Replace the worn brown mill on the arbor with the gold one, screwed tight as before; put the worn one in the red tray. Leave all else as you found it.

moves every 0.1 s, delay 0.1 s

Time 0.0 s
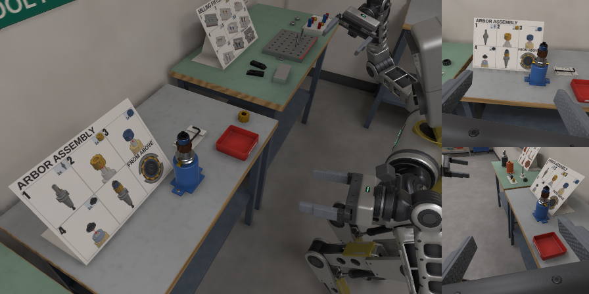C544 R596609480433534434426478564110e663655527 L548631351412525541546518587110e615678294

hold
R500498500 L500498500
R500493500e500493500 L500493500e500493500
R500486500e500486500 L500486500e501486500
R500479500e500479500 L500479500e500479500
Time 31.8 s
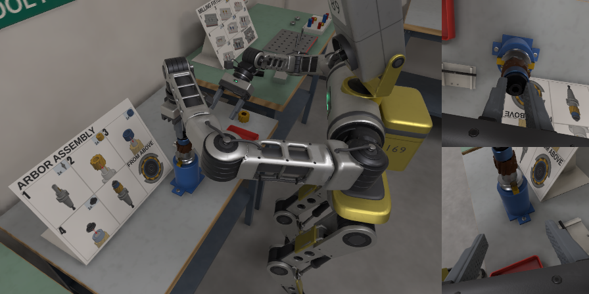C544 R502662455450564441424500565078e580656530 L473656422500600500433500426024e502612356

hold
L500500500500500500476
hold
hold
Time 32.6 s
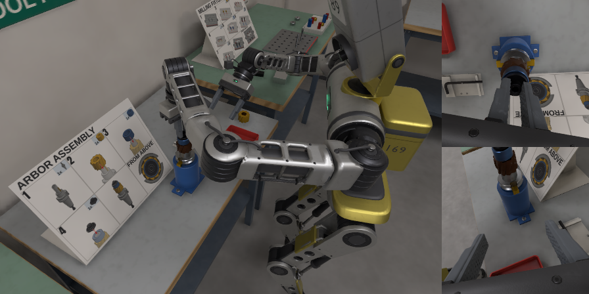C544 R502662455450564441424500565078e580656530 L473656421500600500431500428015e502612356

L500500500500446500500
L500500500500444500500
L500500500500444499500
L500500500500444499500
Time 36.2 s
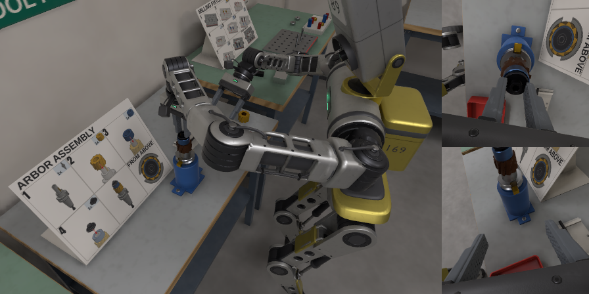C544 R502662455450564441424500565078e580656530 L473655422500600500431500572024e504605356

L500500500500557500500
L500500500500557500500
L500501500500556501500
L500500500500556501500
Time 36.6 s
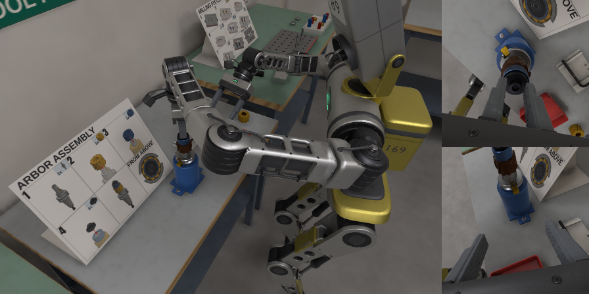C544 R502662455450564441424500565078e580656530 L473655422500600500507500600024e503607356

L500500500500557500500
L500500500500557500500
L500500500500557500500
L500500500500556500500
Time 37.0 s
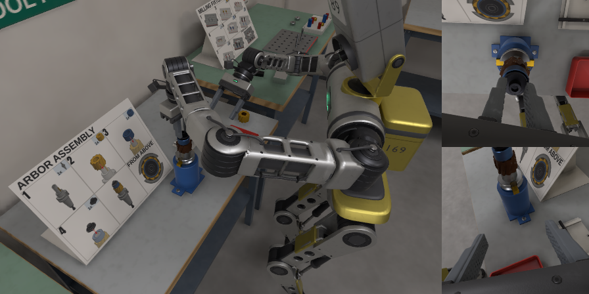C544 R502662455450564441424500565078e580656530 L473655422500600500579500561024e503609356

L500500500500556500500
L500500500500557500500e500500500
L500500500500557500500
L500500500500557500500
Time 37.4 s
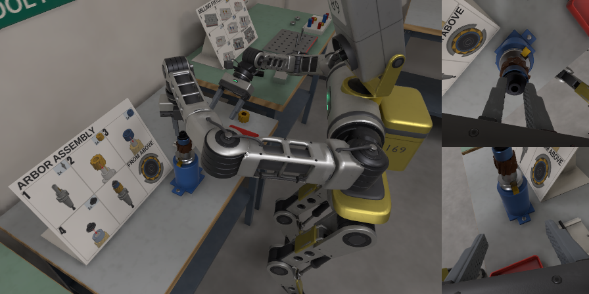C544 R502662455450564441424500565078e580656530 L473655422500600500598500483024e503609356

L500500500500557500500
L500501500500556500500
L500500500500556500500
L500500500500557500500
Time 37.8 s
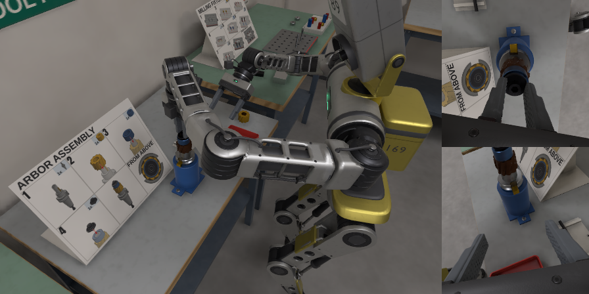C544 R502662455450564441424500565078e580656530 L473655422500600500554500416024e502611357

L500500500500557500500
L500500500500556500500
L500500500500556500500
L500500500500557500500
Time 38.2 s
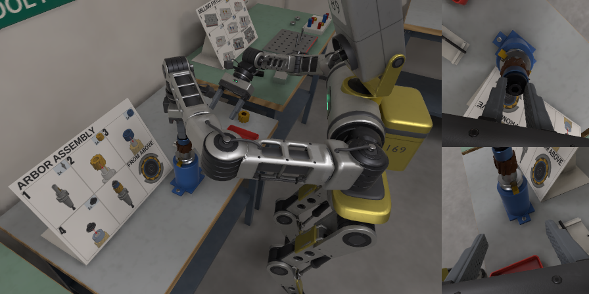C544 R502662455450564441424500565078e580656530 L473655422500600500473500404024e502612357

L500500500500553500500
L500500500500533500500
L500500500500513500500
hold
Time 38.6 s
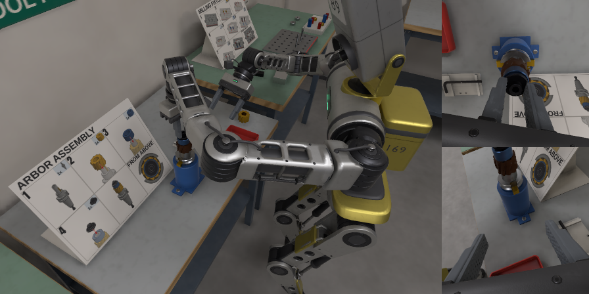C544 R502662455450564441424500565078e580656530 L473655422500600500429500429024e502612357

L500500500500500500476
hold
hold
hold
L500500501500496500500
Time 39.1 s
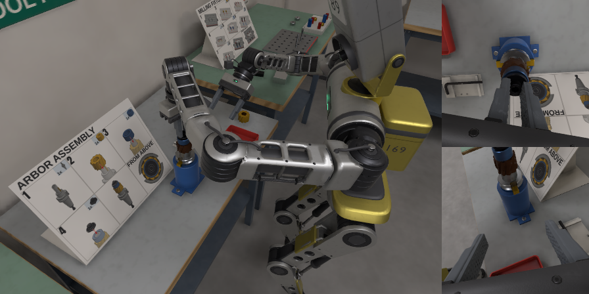C544 R502662455450564441424500565078e580656530 L473655421500600500429500429016e502612357

L500500501500477500500
L500500500500456500500
L500500500501446500500e501494497
L501500500501444500500
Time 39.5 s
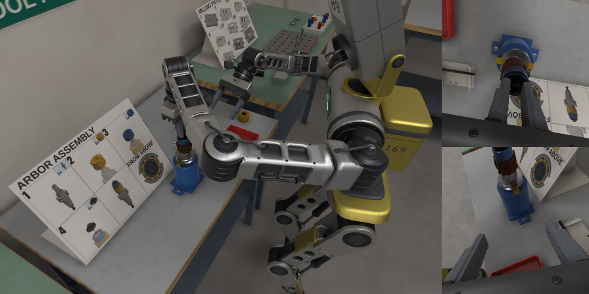C544 R502662455450564441424500565078e580656530 L473655422500600500465500406016e502611356

L500500500500444500500
L500500500500444499500
L500500500500444499500
L500500500500444500500
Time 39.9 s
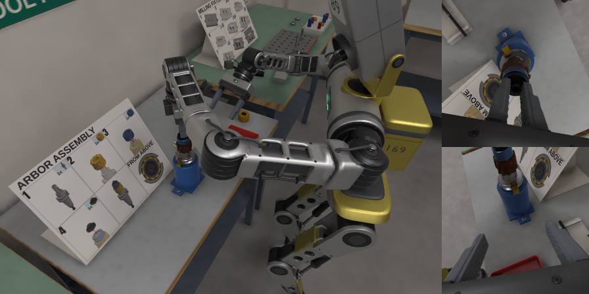C544 R502662455450564441424500565078e580656530 L473655422500600500545500411015e503610356

L500500500500444500500
L501500500500443500500
L501500500500443500500
L501500500500444499500
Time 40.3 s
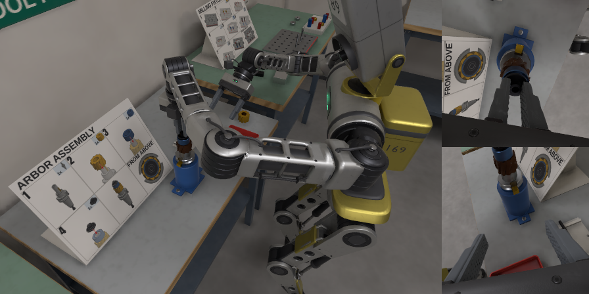C544 R502662455450564441424500565078e580656530 L473655422500600500596500474015e503609356

L501500500500444499500
L501500500500444500500
L501500500500444500500
L501500500500444499500
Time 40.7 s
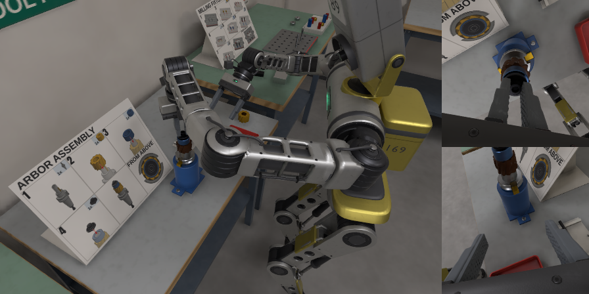C544 R502662455450564441424500565078e580656530 L473655422499600500585500553015e503608356

L501500500500444499500
L501500500500444499500e501493501
L502500500500444500500
L502500500500444500500
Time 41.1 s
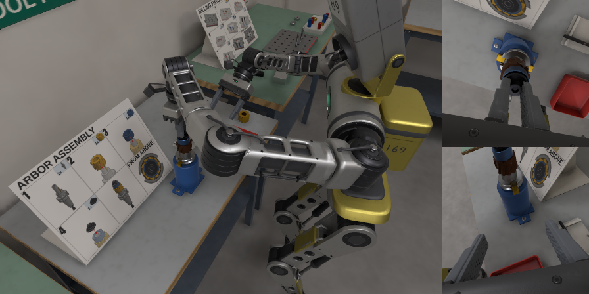C544 R502662455450564441424500565078e580656530 L473655422500600500518500598015e503606356

L501500500500444499500
L501500500500444499500
L502500500500444499500
L501500500500444499500
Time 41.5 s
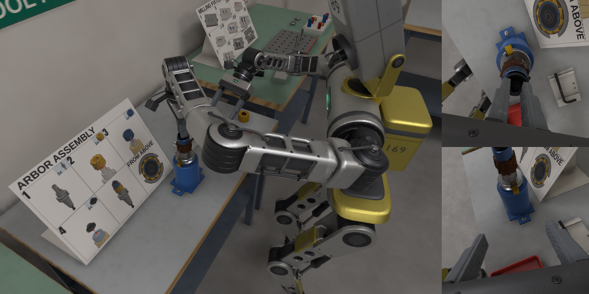C544 R502662455450564441424500565078e580656530 L473655421500600500440500580015e504605356

L501500501500444499500
L501500501500447500500
L501500501500464500500
L501500501500483500515
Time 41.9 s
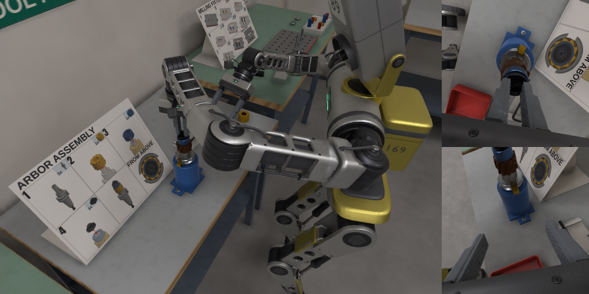C544 R502662455450564441424500565078e580656530 L473655421500600500401500515015e504603356

L501500501500494500509
hold
hold
hold
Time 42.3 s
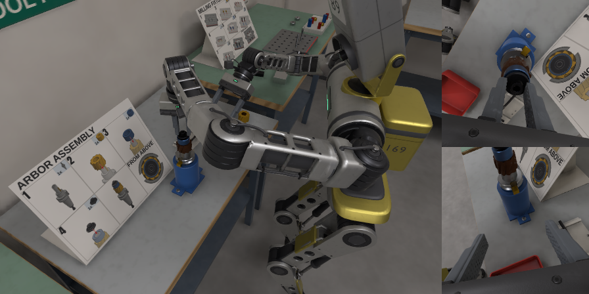C544 R502662455450564441424500565078e580656530 L473655422500600500400500506024e504603357

hold
L500500499500523500500
L500500499500546500500
L500500500500556500500
L500500500500557500500
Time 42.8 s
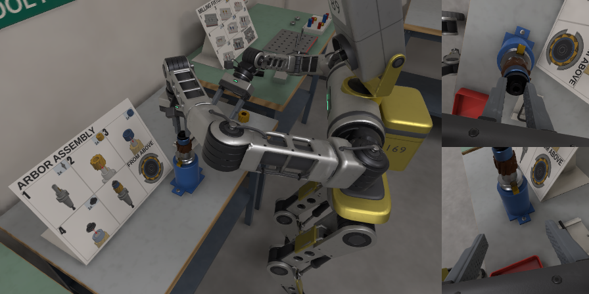C544 R502662455450564441424500565078e580656530 L473655422500600500417500556024e504604356

L500500500500557500500
L500500500500557500500
L500500500500556500500
L500500500500556500500
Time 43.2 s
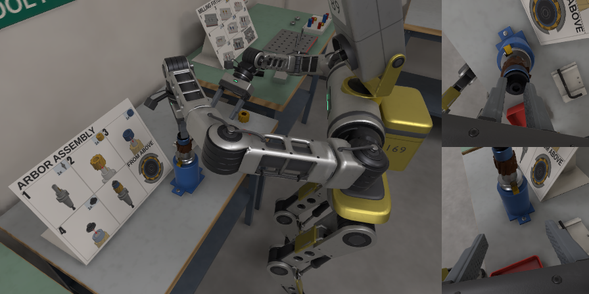C544 R502662455450564441424500565078e580656530 L473655421500600500486500599024e503607356

L500500500500557501500
L500500500500557501500e500500500
L500500500500557500500
R500500500 L500500501500557500500
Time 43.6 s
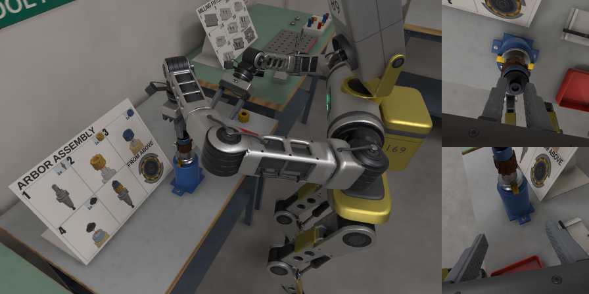C544 R502662455450564441424500565078e580656530 L473655422500600500565500576024e503607356

L500500500500556500500
L500500500500556500500
L500500500500557500500
L500500500500557500500
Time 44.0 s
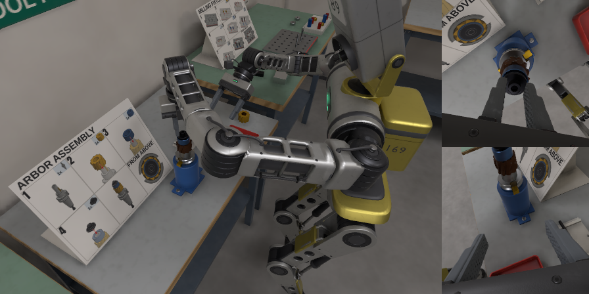C544 R502662455450564441424500565078e580656530 L473655422500600500600500503024e503609356

L500500500500556500500
L500501500500556500500
L500500500500557500500
L500500500500557500500
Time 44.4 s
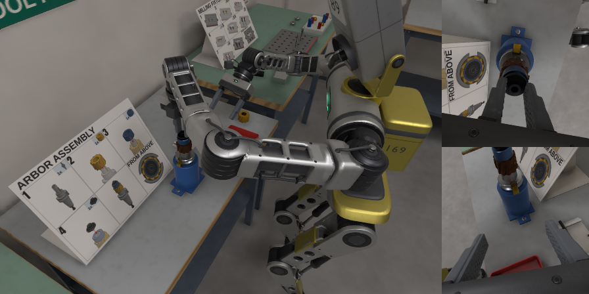C544 R502662455450564441424500565078e580656530 L473655422500600500570500428024e503611356

L500500500500557501500
L500500500500556501500
L500500500500556500500
L500500500500557500500
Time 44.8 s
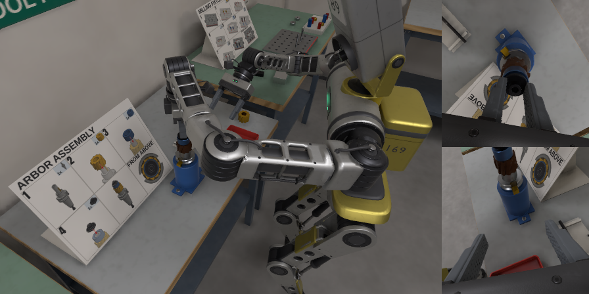C544 R502662455450564441424500565078e580656530 L473655422500600500494500400024e502612356

L500500500500557500500
L500500500500553500500
L500500500500533500500
L500500500500512500500
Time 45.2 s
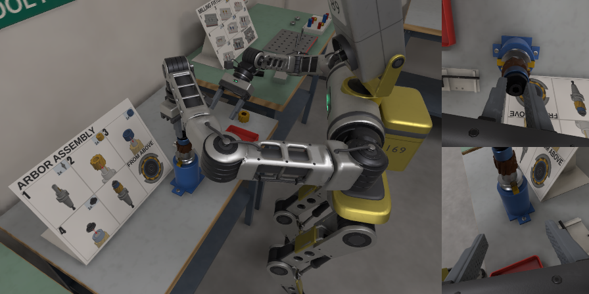C544 R502662455450564441424500565078e580656530 L473655422500600500431500428024e502613356

hold
L500500500500500500476
hold
hold
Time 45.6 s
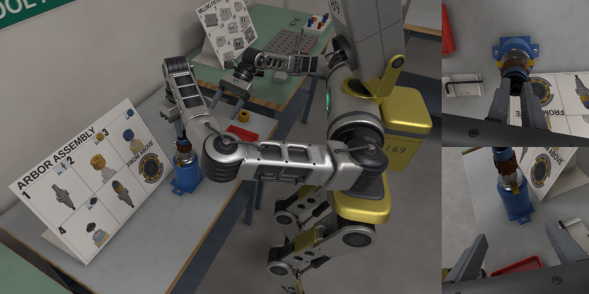C544 R502662455450564441424500565078e580656530 L473655421500600500430500429016e502613356

hold
L500500501500496500500
L500500501500477500500e501495499
L500500501500457500500
L501500500500446500500
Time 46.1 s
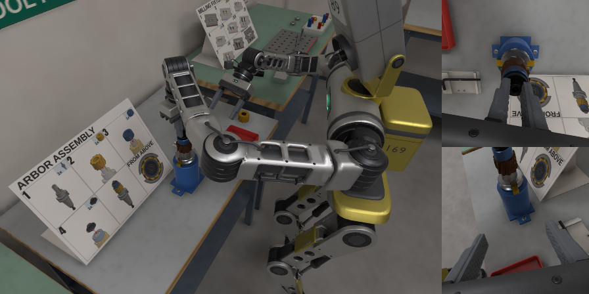C544 R502662455450564441424500565078e580656530 L473655422500600500448500415016e502611356

L501500500500444500500
L501500500500444499500
L500500500500444499500
L500500500500444500500
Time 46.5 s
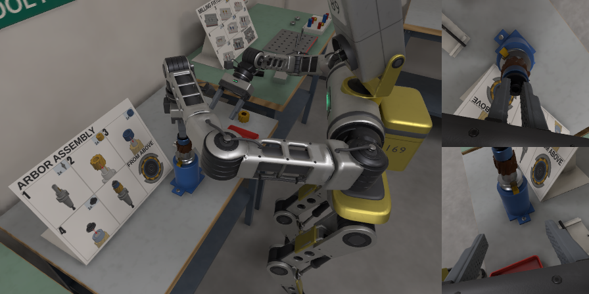C544 R502662455450564441424500565078e580656530 L473655422500600500516500401016e502611356

L500500500500444500500
L500500500500444500500
L500500500500444500500
L501500500500444500500
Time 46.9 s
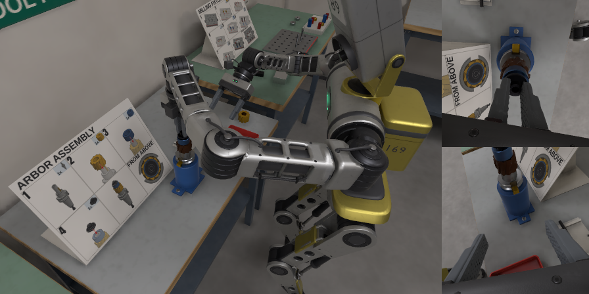C544 R502662455450564441424500565078e580656530 L473655422500600500589500454015e503610357

L501500500500443500500
L501500499500443500500
L501500499500444500500e501494499
L501500500500444499500
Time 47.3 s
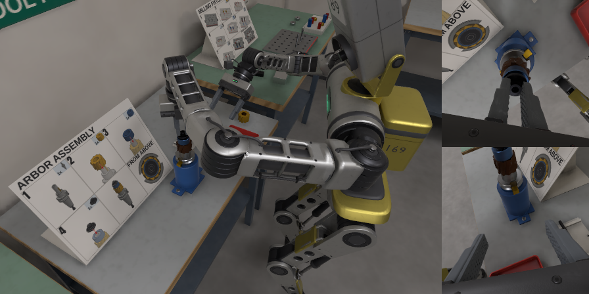C544 R502662455450564441424500565078e580656530 L473655422500600500594500535015e503608356

L501500500500444499500
L501500500500444500500
L501500500500444500500
L502500500500444499500
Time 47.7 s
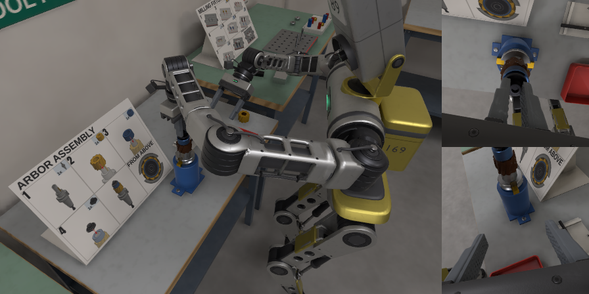C544 R502662455450564441424500565078e580656530 L473655422500600500548500588015e503607356

L502500500500444499500
L502500500500444500500
L502500500500444500500
L502500500500444499500
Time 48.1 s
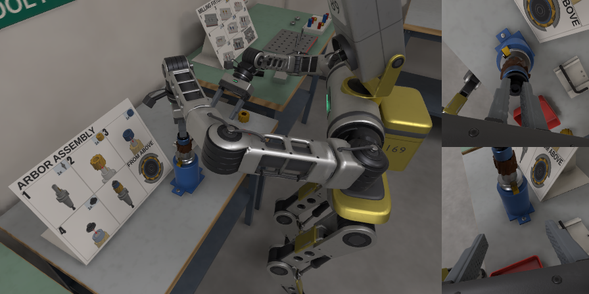C544 R502662455450564441424500565078e580656530 L473655421499600500458500591015e503605356

L501500501501444499500e502493499
L501500501500444499500
L501500501500447499500
L501500501500464500500
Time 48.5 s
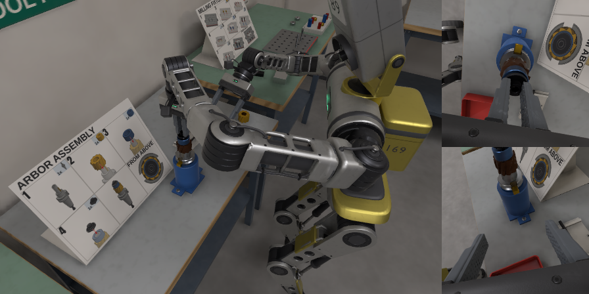C544 R502662455450564441424500565078e580656530 L473655421500600500405500531015e504603357

L501500501500483500514
L501500501501494500509
hold
L500500499500500500500
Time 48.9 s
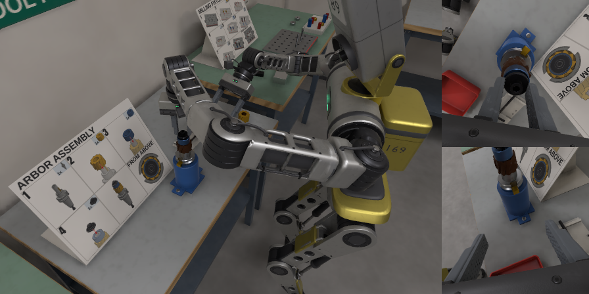C544 R502662455450564441424500565078e580656530 L473655422500600500400500506024e504602356

hold
hold
L500499500500523500500
L499499500500547500500
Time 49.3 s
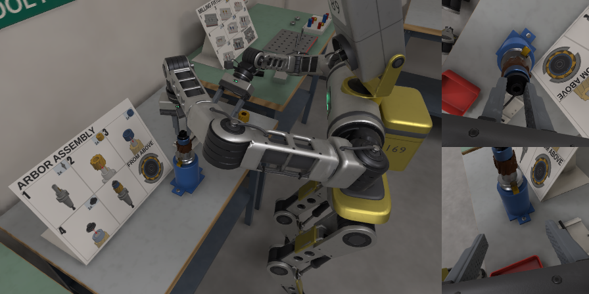C544 R502662455450564441424500565078e580656530 L473655422500600500402500519024e504603356

L499500500500556500500
L500501500500556500500
L500501500500557500500
L500500500500557500500
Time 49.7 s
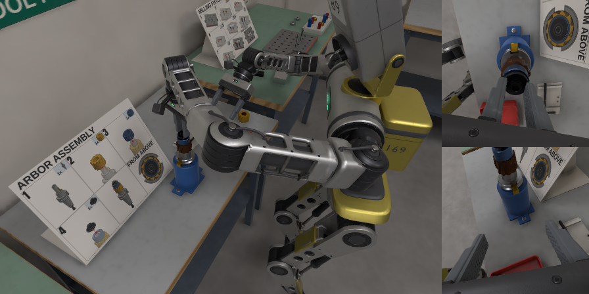C544 R502662455450564441424500565078e580656530 L473655422500600500448500585024e503605356

L500500500500556501500
L500500500500556501500
L500500500500557500500
L500500500500557500500
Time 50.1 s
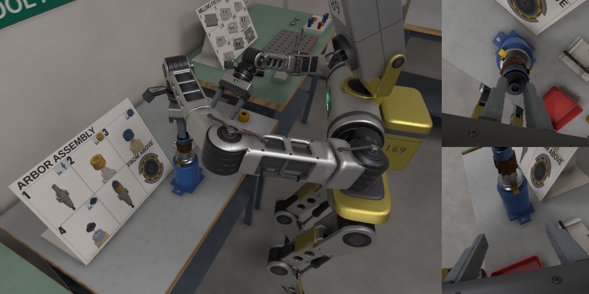C544 R502662455450564441424500565078e580656530 L473655422500600500528500596024e503607356

L500500500500557500500
L500500500500557500500
L500500500500556500500
L500500500500556500500
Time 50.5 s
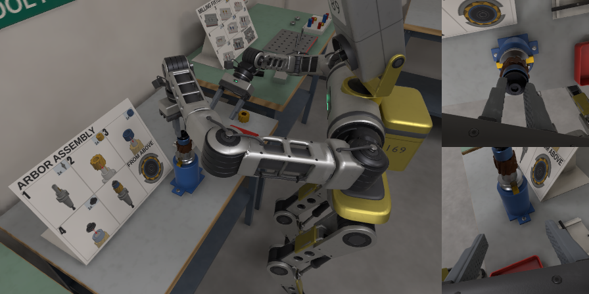C544 R502662455450564441424500565078e580656530 L473655422500600500590500544024e503609356

L500500500500557501500
L500500500500557501500
L500500500500556500500e500500500
L500500500500556500500
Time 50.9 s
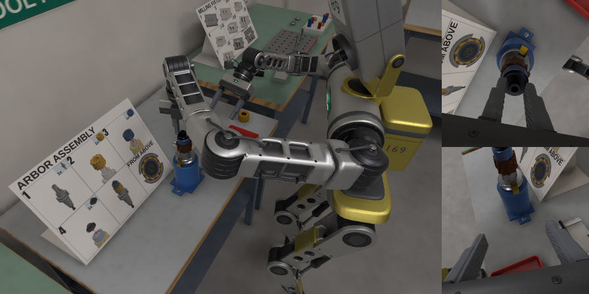C544 R502662455450564441424500565078e580656530 L473655422500600500593500463024e503610356

L500500500500557500500
L500500500500557500500
L500500500500557500500
L500500500500557500500
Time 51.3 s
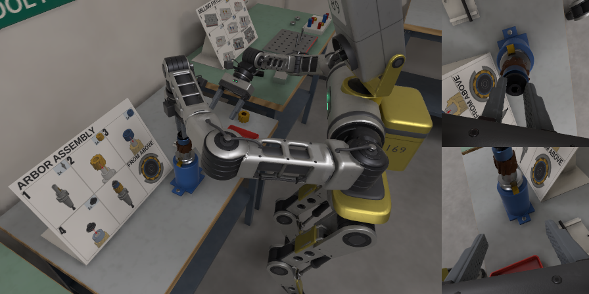C544 R502662455450564441424500565078e580656530 L473655422500600500535500406024e502611356

L500500500500556500500
L500500500500556500500
L500500500500557501500
L500500500500553501500
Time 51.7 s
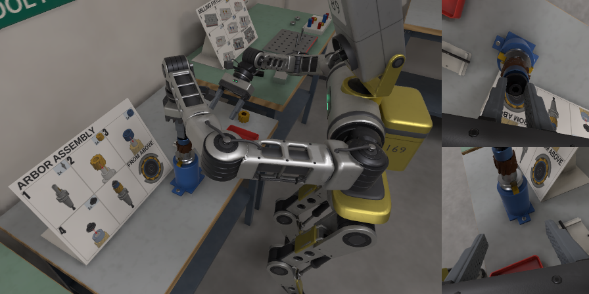C544 R502662455450564441424500565078e580656530 L473655422500600500454500411024e502612356

L500500500500533500500
L500500500499512500500
L500500500500502500500
L500500500500500500476
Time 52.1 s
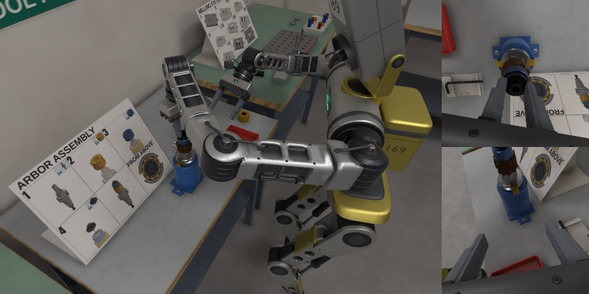C544 R502662455450564441424500565078e580656530 L473655422500600500430500429024e502612357

hold
hold
hold
L500500500500496500500
L500500500500477500500
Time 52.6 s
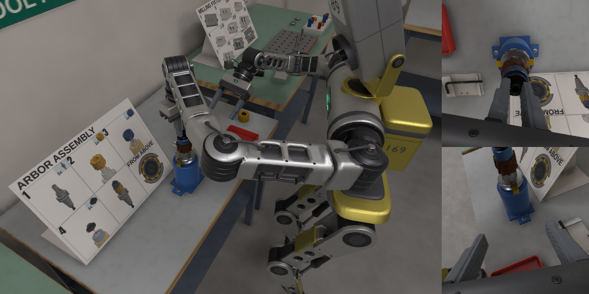C544 R502662455450564441424500565078e580656530 L473655421500600500430500428016e502612357

L500500500500457500500
L500500500500446500500
L500500500500444500500e501495499
L500500500500444500500
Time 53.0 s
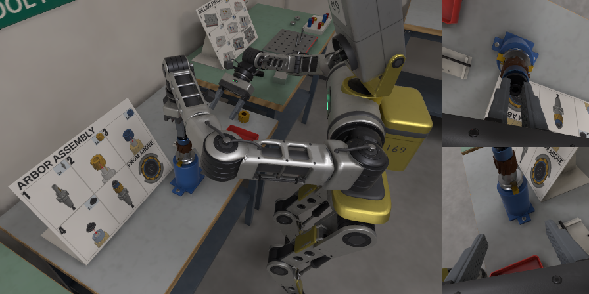C544 R502662455450564441424500565078e580656530 L473655422500600500485500401016e502611357

L500500500500444500500
L500500500500444500500
L500500500500444500500
L500500500500443500500
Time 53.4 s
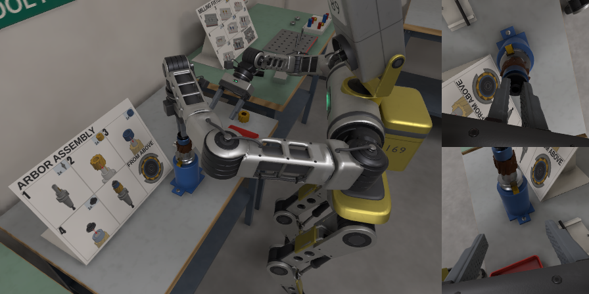C544 R502662455450564441424500565078e580656530 L473655422500600500563500422015e503610357

L500500499501443500500
L500500499501444500500
L501500499500444499500
L501500499499444499500
